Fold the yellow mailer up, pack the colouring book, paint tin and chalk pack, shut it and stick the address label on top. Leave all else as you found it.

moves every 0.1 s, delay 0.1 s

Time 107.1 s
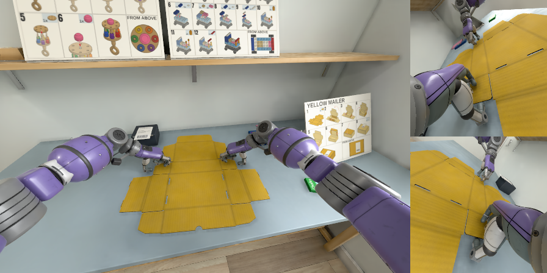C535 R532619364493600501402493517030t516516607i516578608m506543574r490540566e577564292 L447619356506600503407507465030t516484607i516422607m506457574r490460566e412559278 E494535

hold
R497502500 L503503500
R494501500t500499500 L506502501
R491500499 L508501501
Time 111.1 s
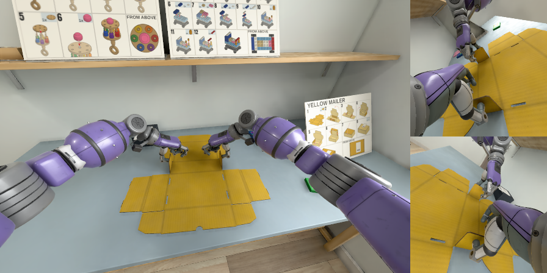C535 R513606362493600502402492517031t516515607i516578608m506543574r490540566e573561295 L467606357507600502406507465031t516484607i516422607m506457574r490460566e415554282 E494535

R504501500 L496501500
Lt501500500
R500500500 L500500500
hold
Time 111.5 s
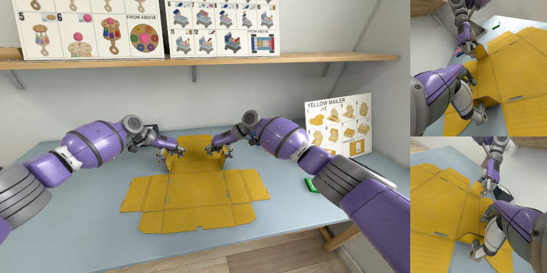C535 R515607362493600501402493517031t516515607i516579608m506543574r490540566e575561294 L465607357507600502407507465031t516484607i516422607m506457574r490460566e414554282 E494535

R500499498 L500499497
R502493484500502499500 L501493483500498501500
R505487467499505498500 L502487468500495502500
R506484458499506498500e540496481 L502483459499494502500
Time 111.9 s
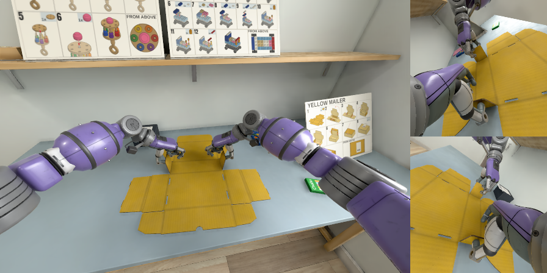C535 R516605357494600501402494519031t516515607i516579608m506543574r490540566e578561292 L465605352505600502407506463031t516484607i516422607m506457574r490460566e411553279 E494535

R505486462499505498500 L502485462499495501500
R503492477499503499500 L502492477499497501500
R500497492 L501498492
hold
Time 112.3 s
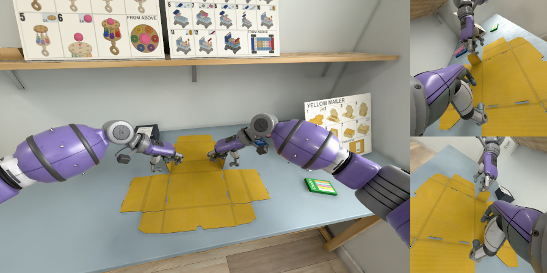C535 R518600344497600501403496525031t516515607i516579608m506543574r490540566e592560286 L466600339503600502410503457031t516484607i516422607m506457574r490460566e399550271 E494535

hold
R500500500
Lt500504504i499493503m500499504r500500501
Lt501517512i500477507m499488524r499498515
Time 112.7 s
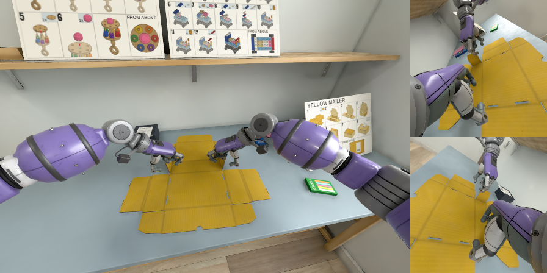C535 R518600344496600501403496525031t516515607i516579608m506543574r490540566e592560286 L465600339503600501410503457031t516485607i516421608m506457574r490460566e399550271 E494535

Lt501532511i503460503m497454540r497475542
Lt499542498i505462497m498423529r497438545
Lt498534488i505477494m499428506r498414518
Lt496518489i503488495r500436495
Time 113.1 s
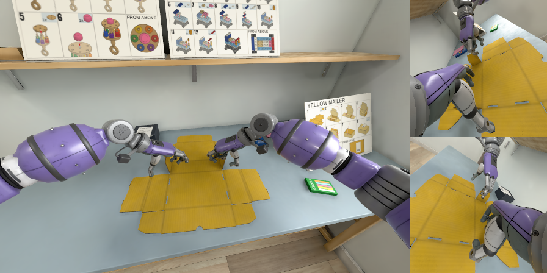C535 R518600344496600501403496525031t516515607i516579608m506543574r490540566e592560286 L466600339503600501410503457096t517525616i519378611m504396617r487417616e399550271 E494535

Lt499506494i501495497
Lt500502497r501492495
R500501498500502500500 Lt501497502i500503503m500502503r500501502
R497505487500508500500 L504502500t500497502i500502502m500501501
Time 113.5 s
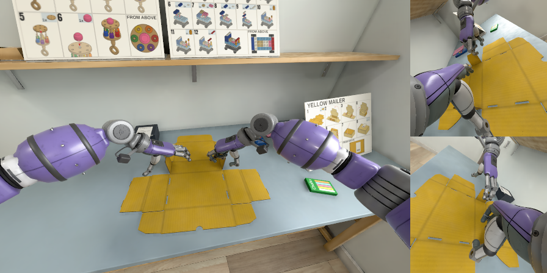C535 R517600344496600501403496525031t516515607i516579608m506543574r490540566e592560286 L466600339503600501410503457096t515536607i521371607m504370608r488370605e399550271 E494535

R495509475501515500500 L508504500500501501500t500492506i500505503m500502501r500505504
R494510469501519500500 L510505500t500497503i500504504m500505504r500504503e506497507
R493510469500519500500 L509504501499501501500t500498502i500504503r500506504e506498506
R492510469500519501500 L508504501499501501500t500499501i500504503m500505504r500505504e507501506
